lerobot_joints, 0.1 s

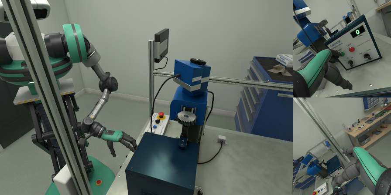R joints 61 45 -28 118 -97 69 -100, 439 -37 1373, -11 88 -47, 99 8 -7, 96, tips 15 -12 123, 21 106 124, 4 106 125, -13 107 122, -28 104 102. L joints -5 27 -33 105 -45 -85 100, 411 292 865, 34 32 -88, -49 -74 -46, 96, tips 15 12 123, 21 -105 124, 4 -107 125, -12 -107 121, -28 -105 102. Torso joints 390. Camera 963 162 1491, -79 37 -50, 43 90 -2
{"right_j1.pos": 61.2, "right_j2.pos": 44.5, "right_j3.pos": -28.1, "right_j4.pos": 118.3, "right_j5.pos": -97.4, "right_j6.pos": 69.0, "right_j7.pos": -100.0, "right_grip.pos": 100, "right_thumb_x.pos": 14.9, "right_thumb_y.pos": -12.0, "right_thumb_z.pos": 123.1, "right_index_x.pos": 21.1, "right_index_y.pos": 105.6, "right_index_z.pos": 124.2, "right_middle_x.pos": 3.9, "right_middle_y.pos": 106.3, "right_middle_z.pos": 125.3, "right_ring_x.pos": -12.6, "right_ring_y.pos": 106.7, "right_ring_z.pos": 121.6, "right_little_x.pos": -28.1, "right_little_y.pos": 104.4, "right_little_z.pos": 102.2, "left_j1.pos": -4.8, "left_j2.pos": 27.5, "left_j3.pos": -32.7, "left_j4.pos": 104.7, "left_j5.pos": -45.4, "left_j6.pos": -84.7, "left_j7.pos": 99.7, "left_grip.pos": 100, "left_thumb_x.pos": 15.0, "left_thumb_y.pos": 12.3, "left_thumb_z.pos": 122.7, "left_index_x.pos": 21.5, "left_index_y.pos": -105.3, "left_index_z.pos": 124.1, "left_middle_x.pos": 4.0, "left_middle_y.pos": -106.7, "left_middle_z.pos": 124.8, "left_ring_x.pos": -12.2, "left_ring_y.pos": -107.0, "left_ring_z.pos": 121.4, "left_little_x.pos": -28.3, "left_little_y.pos": -104.5, "left_little_z.pos": 102.1, "t1.pos": 389.9}

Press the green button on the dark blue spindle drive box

{"right_j1.pos": 61.2, "right_j2.pos": 44.5, "right_j3.pos": -28.1, "right_j4.pos": 118.3, "right_j5.pos": -97.4, "right_j6.pos": 69.0, "right_j7.pos": -99.9, "right_grip.pos": 100, "right_thumb_x.pos": 14.9, "right_thumb_y.pos": -12.0, "right_thumb_z.pos": 123.1, "right_index_x.pos": 21.1, "right_index_y.pos": 105.6, "right_index_z.pos": 124.3, "right_middle_x.pos": 3.9, "right_middle_y.pos": 106.3, "right_middle_z.pos": 125.3, "right_ring_x.pos": -12.6, "right_ring_y.pos": 106.7, "right_ring_z.pos": 121.6, "right_little_x.pos": -28.1, "right_little_y.pos": 104.4, "right_little_z.pos": 102.2, "left_j1.pos": -3.8, "left_j2.pos": 24.1, "left_j3.pos": -32.5, "left_j4.pos": 99.7, "left_j5.pos": -48.4, "left_j6.pos": -85.8, "left_j7.pos": 105.1, "left_grip.pos": 100, "left_thumb_x.pos": 15.1, "left_thumb_y.pos": 12.9, "left_thumb_z.pos": 122.9, "left_index_x.pos": 21.1, "left_index_y.pos": -104.6, "left_index_z.pos": 124.6, "left_middle_x.pos": 4.0, "left_middle_y.pos": -106.7, "left_middle_z.pos": 124.8, "left_ring_x.pos": -12.2, "left_ring_y.pos": -106.9, "left_ring_z.pos": 121.4, "left_little_x.pos": -28.4, "left_little_y.pos": -104.4, "left_little_z.pos": 102.4, "t1.pos": 389.9}
